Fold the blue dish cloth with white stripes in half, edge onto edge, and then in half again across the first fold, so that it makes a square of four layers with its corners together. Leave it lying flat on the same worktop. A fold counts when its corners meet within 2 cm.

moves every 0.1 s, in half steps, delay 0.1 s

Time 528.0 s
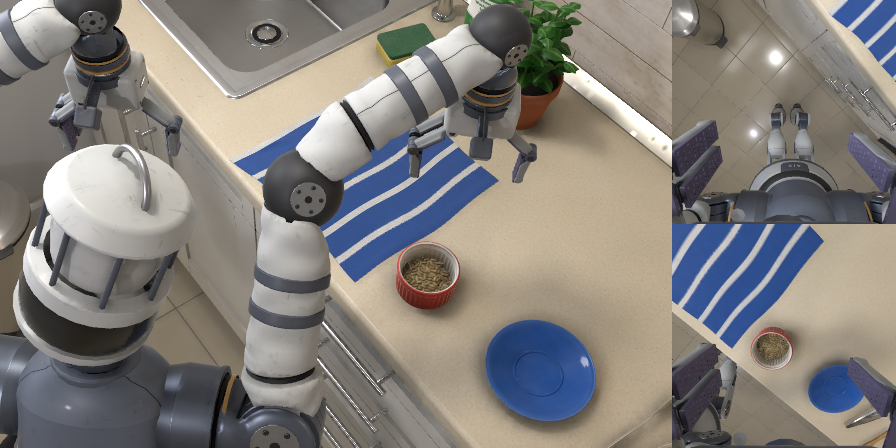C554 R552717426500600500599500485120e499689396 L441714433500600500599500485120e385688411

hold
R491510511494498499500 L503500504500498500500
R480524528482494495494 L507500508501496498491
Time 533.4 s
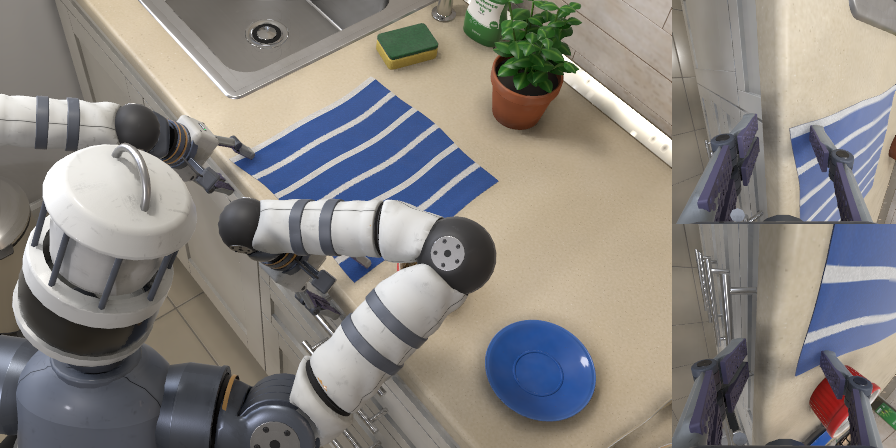C554 R514768415556581515560448561075e543704384 L470767468550578537563438547053e378707429

R474504481 L485506489e484504500
R474506481 L485506489
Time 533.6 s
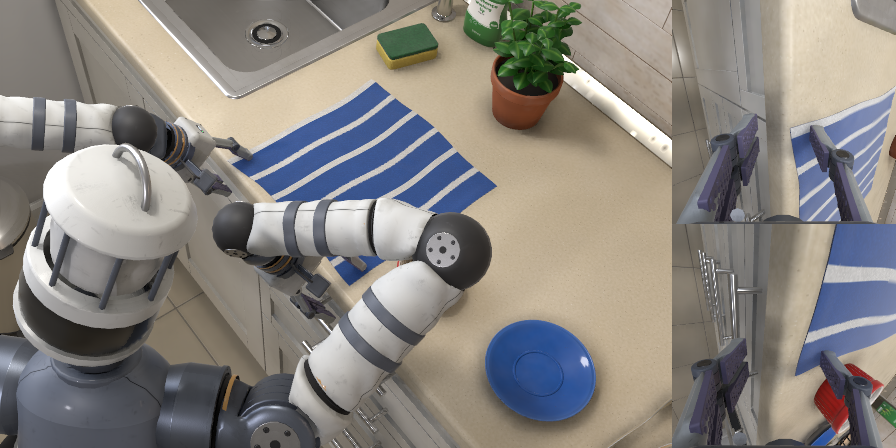C554 R511768413557581515560447561075e541703385 L469767467550578537563438547054e377707429

R476506482 L485506489
R476504482e485496514 L484506488
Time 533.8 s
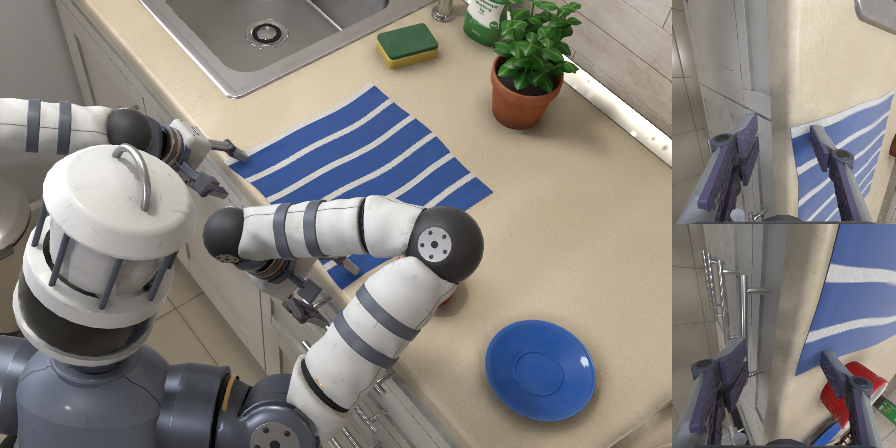C554 R508768410557581515559447561075e538700387 L467767466550578537563437547054e374707428

R474504481e488504521 L484506488
R478504483e492512523 L487504490
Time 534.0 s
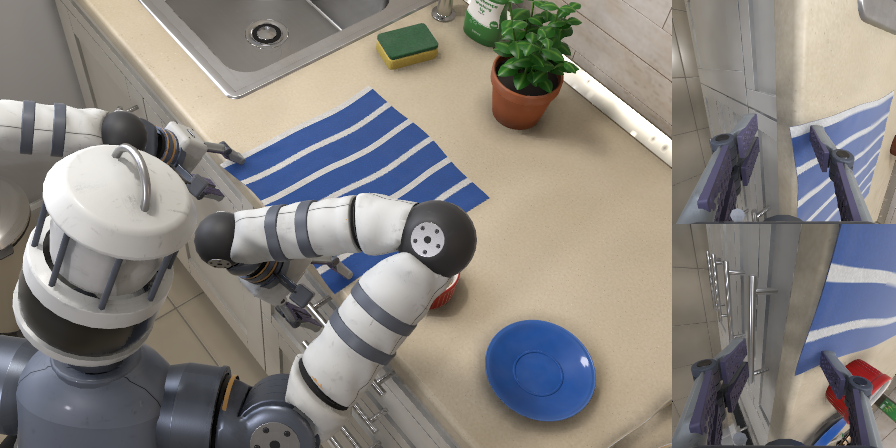C554 R506768409557581515560447561075e537700387 L466767465550578537563437546054e374706428

R492494493e505510507 L495494497
R511484509496500503507e522512489 L508486507498500503515
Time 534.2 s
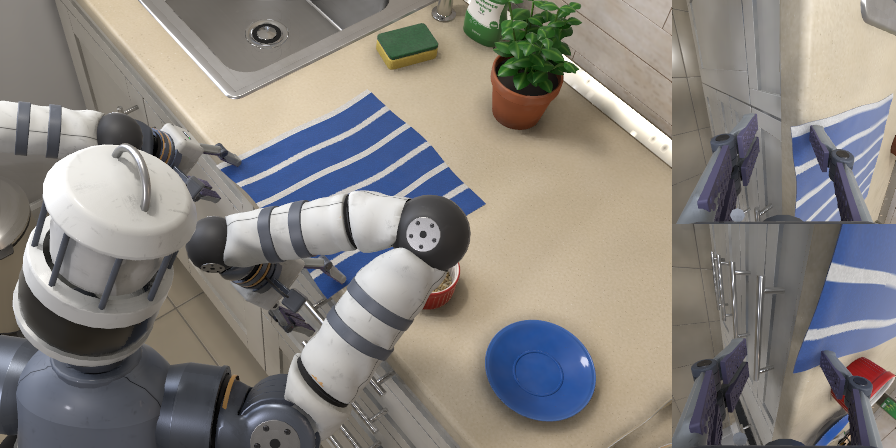C554 R504768408557581515559447561075e536701390 L465767464550578537563438547053e372706427

R549486535e551530474 L535488524
R572494552499500502481 L549500535499500502493
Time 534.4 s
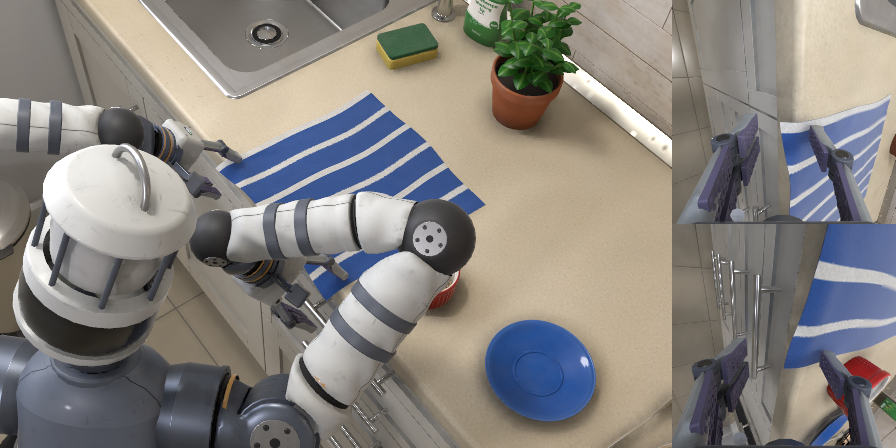C554 R506766409556582514560449561074e537702389 L466765465549579537563438547053e373706427

R548492534 L533498523
R502482505501500498460 L502486501501500498460
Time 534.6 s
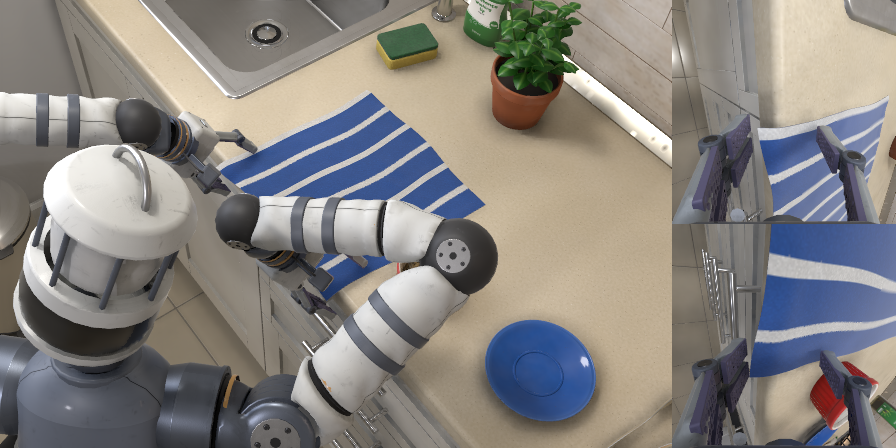C554 R514766415555583513561450562079e544706386 L471766469549580536564439547069e378707429

R470476488502498497460 L480478486501500498460
R471480486501500498460 L478482486501500498460
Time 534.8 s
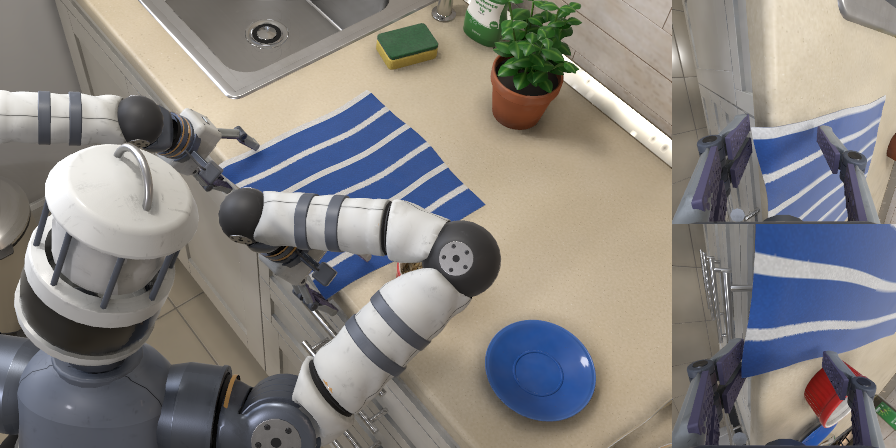C554 R511763414556582514560449562060e543705385 L470763467549579537563439547055e377706428

R477486487500500500460 L485486489500500500460
R479488488500500500465 L487488490500500500469
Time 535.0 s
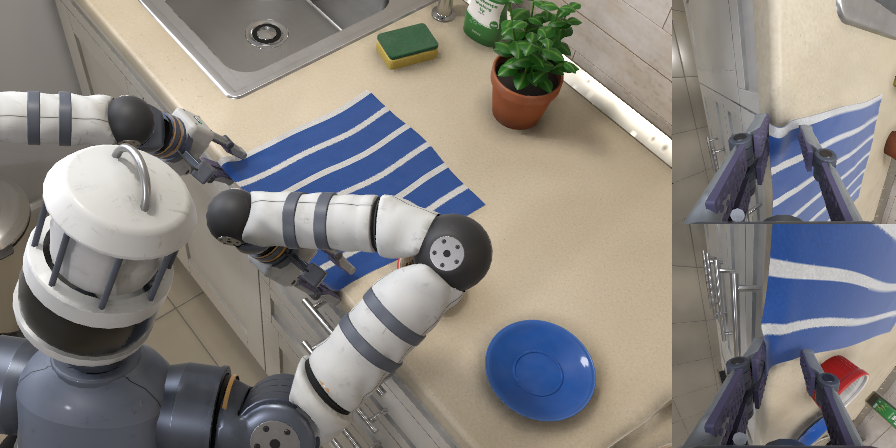C554 R510761413556582514560449561035e542704385 L468762467550579537563438547027e376706428

R486492492 L491492492
hold
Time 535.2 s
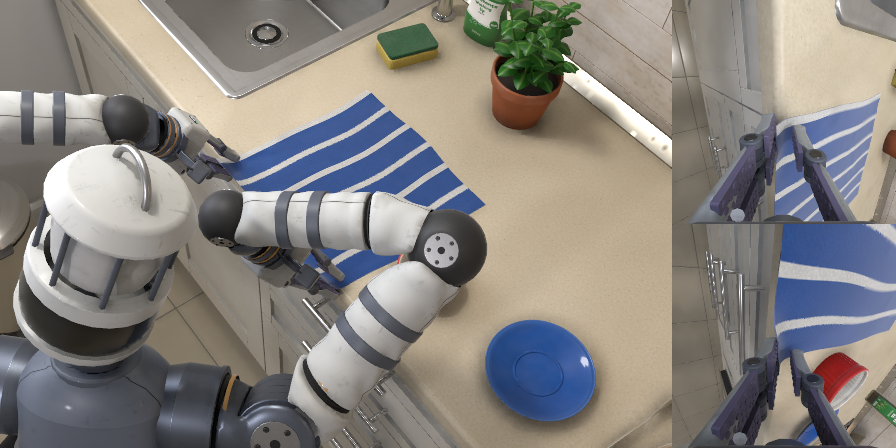C554 R508760411556582514560448561003e540702385 L467761466550579537563438547006e375705427

hold
hold
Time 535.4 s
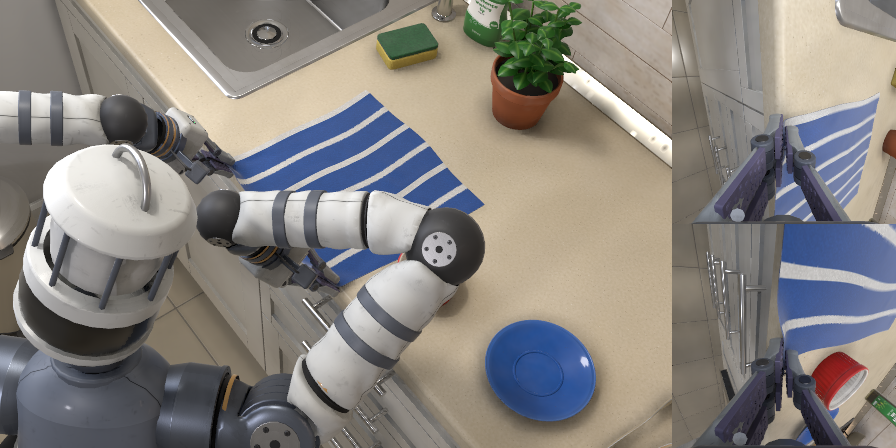C554 R507760411556582514560449561002e539701386 L467761465549579537563438547002e374705426

hold
R492490498499500506500 L489488496498500503500
R481478496496500511500 L477476492495500509500
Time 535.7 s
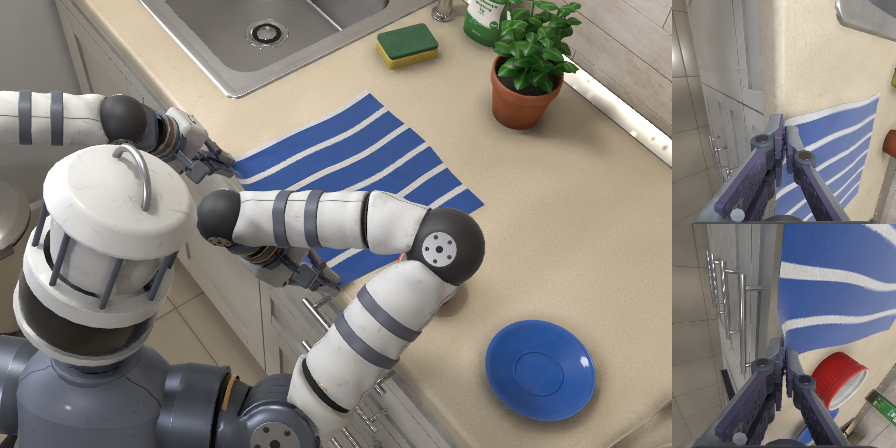C554 R507760411556582514560449562002e540701385 L467761465549579537563439547002e374704426

R470462492495500518500 L461458487490500513500
R464450491495500520500e501490487 L452448484489500515500e478488486
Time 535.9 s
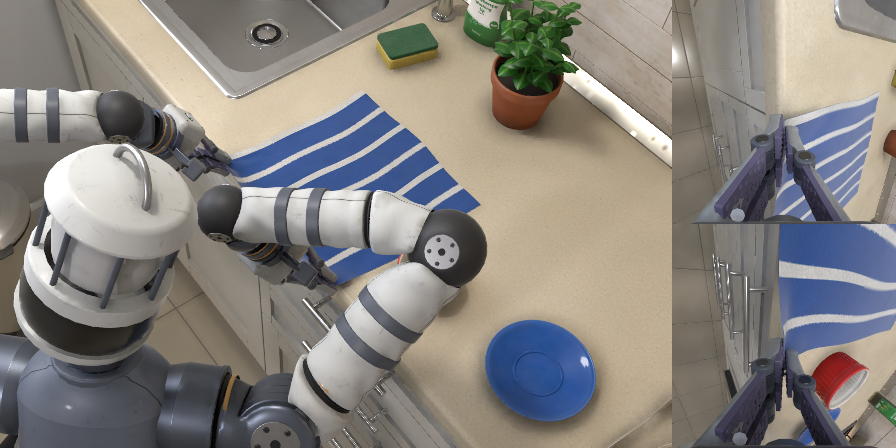C554 R505757411551585513562453562002e540700384 L464757464547581535565442548002e372703425

R462444490494500522500e499494493 L446442481491500516500e473490487
R462446490494500519500e497500505 L447444480492500514500e474498492
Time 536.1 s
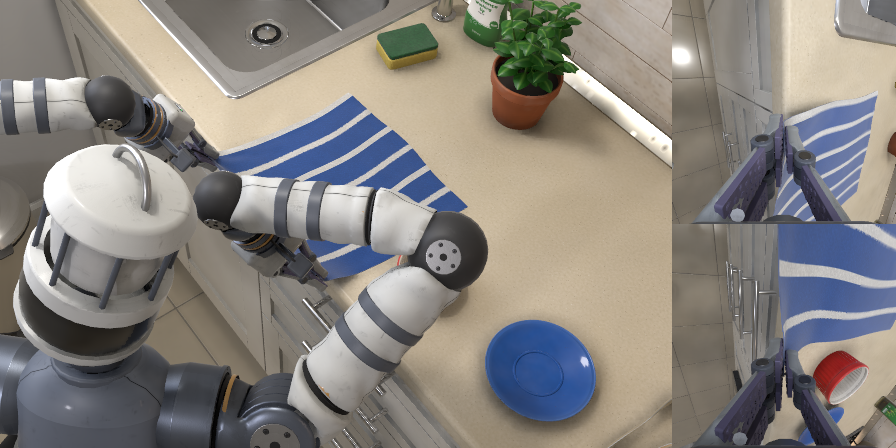C554 R502753410546588512565457563002e540699383 L460753463544584533567445550002e370702424

R467454493496502516500e493498508 L454454483493500512500e479500493
R473466494496502511500e491496504 L463466488495500509500e486502497
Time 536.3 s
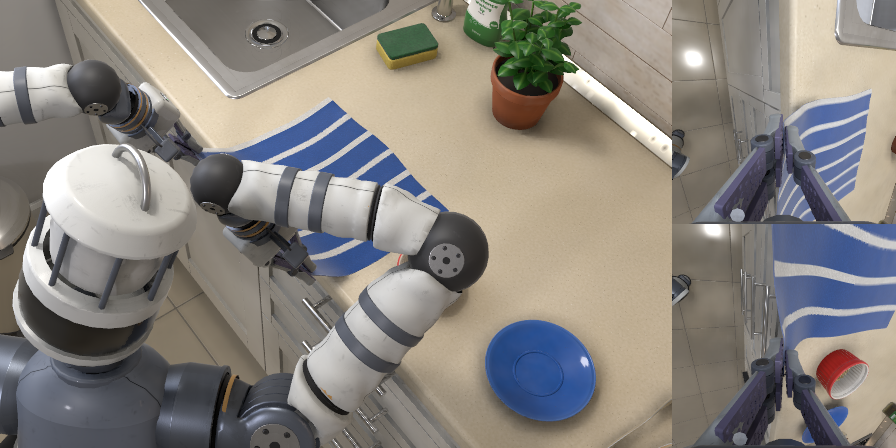C554 R497746409538592510568465564002e539699383 L453746460539587530570451551002e366702422

R486480497 L479480493497500505500e494502499
R494492499499500502500 L493492496e499502502
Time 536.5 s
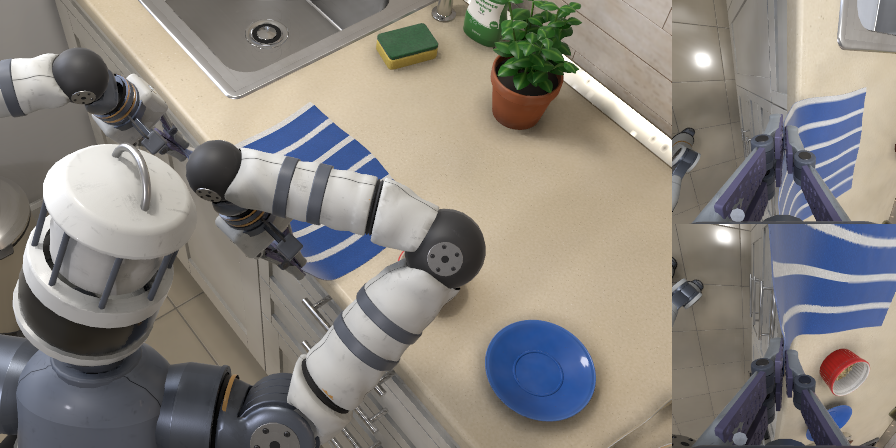C554 R495743408536593509570467564002e539699383 L450743460537588530571452552002e365702422

hold
hold
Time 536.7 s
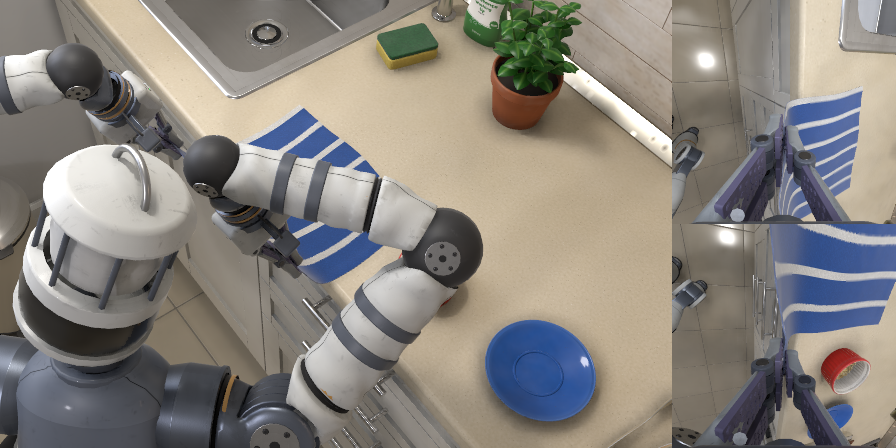C554 R494742408535593509570468564002e538698383 L449742459537588529572453552002e365702422

hold
hold
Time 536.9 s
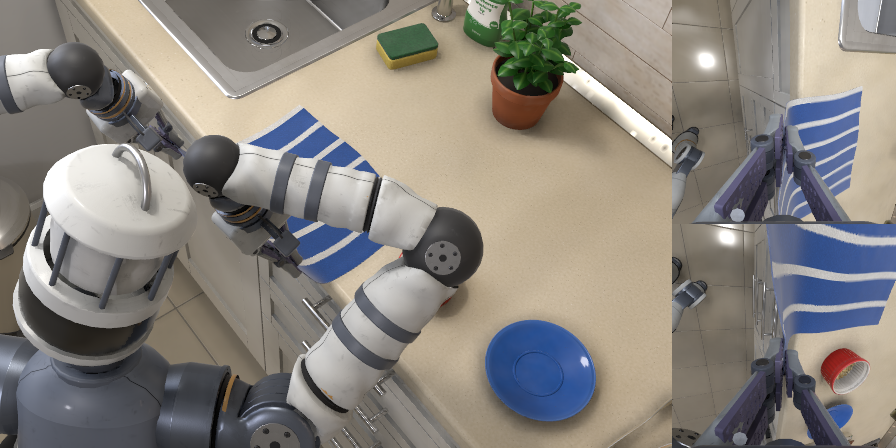C554 R494742408535593509570468564002e538698383 L450742459536589529572454552002e365702422

R503500502 L501498503
R518490513500500504500 L515490513498498503500
R534480526497500510500 L535480527497498505500
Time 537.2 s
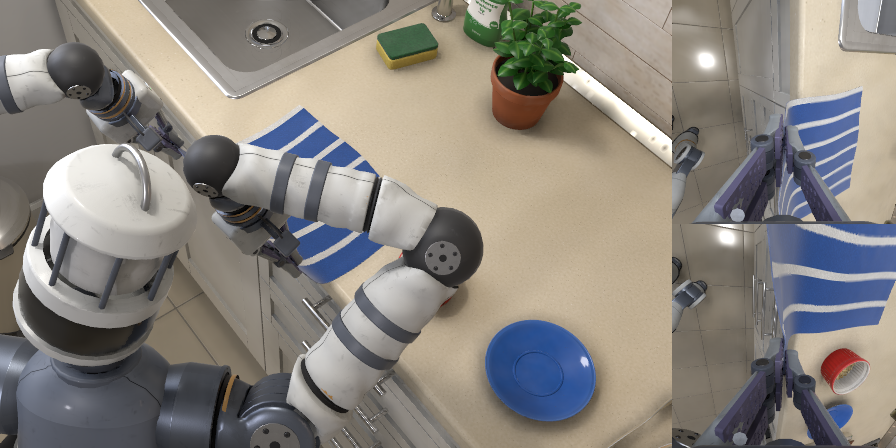C554 R495742409535593509570468564002e539699383 L450742460536589529572454552002e367702423

R552476538497500514500 L554476542498500508500
R562478549498500512500e533520475 L563478551501500507500
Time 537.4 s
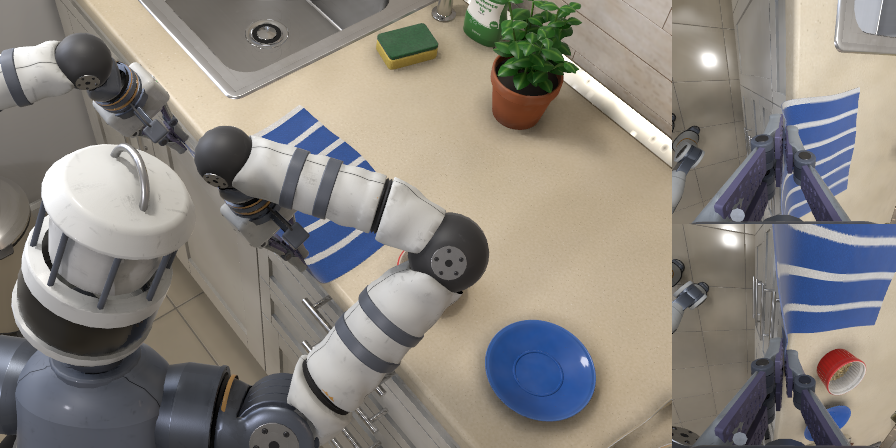C554 R497740411532595508571471564002e541700382 L453740462535590528572456553002e371701423

R567484552499500511500e527514472 L568484554
R567488552499500511500e523514479 L570490555503498502500
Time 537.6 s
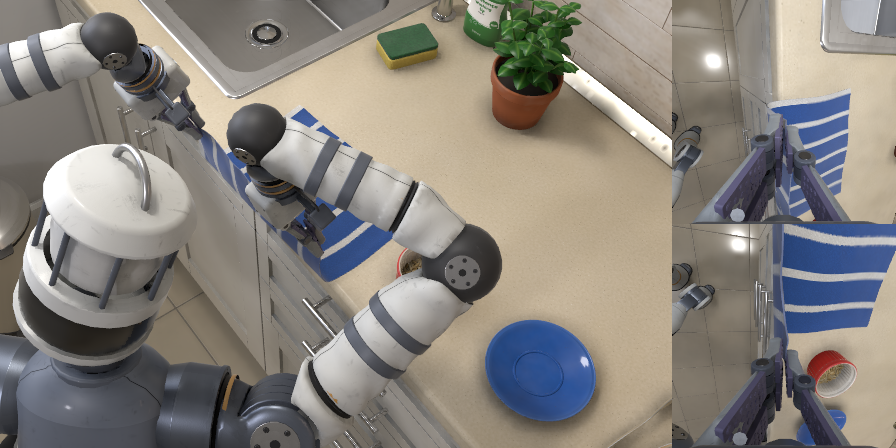C554 R505737417525597505573477565002e546703379 L461737468531591526574459554002e386702425

R569498553500500509500 L570498555504498500500
R567510552500500509500 L570510555507498499500
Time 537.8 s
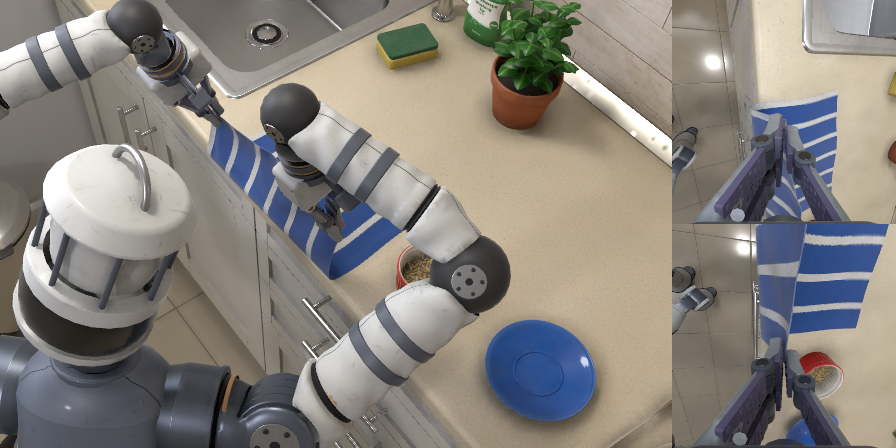C554 R510736421522597505573480565002e547704378 L466736472531591526574459554002e391703426

R560528548501500507500 L563528551508498498500
R554540542502500505500 L555540545511498497500
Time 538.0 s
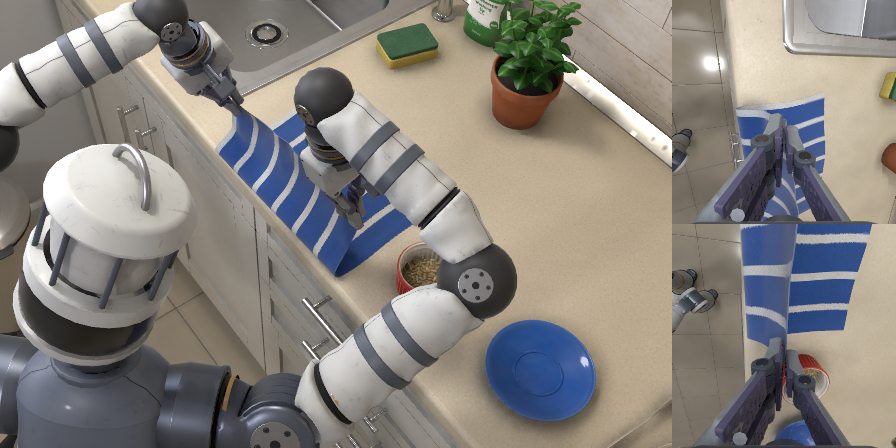C554 R519738427518598503574484565002e550708378 L474738479531591528574459554002e407708425

R549548539500500504500 L550548542512500495500
R546548537500498504500 L547550538512500495500
